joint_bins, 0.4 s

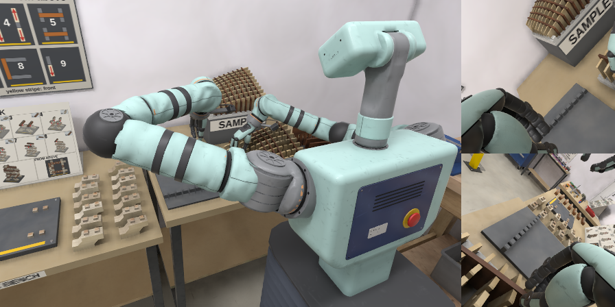R joints 72 20 -42 73 108 -89 -10, 527 57 85, -2 4 -100, 0 100 4, 6, tips 13 31 105, 18 49 106, 3 49 105. L joints 97 90 -74 131 98 -84 93, 461 242 221, 1 0 -100, -100 0 -1, 12, tips 13 -27 105, 18 -51 105, 3 -52 105. Torso joints 231. Base. Camera -317 493 658, 77 -36 -52, -40 -91 4

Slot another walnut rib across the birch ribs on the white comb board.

128 128 128 128 128 128 128 40 128 125 127 128 130 128 128 128 128 128 128 128 128 128 128 128 38 128 128 128 128 128 128 128 128 128 128 128 128 128
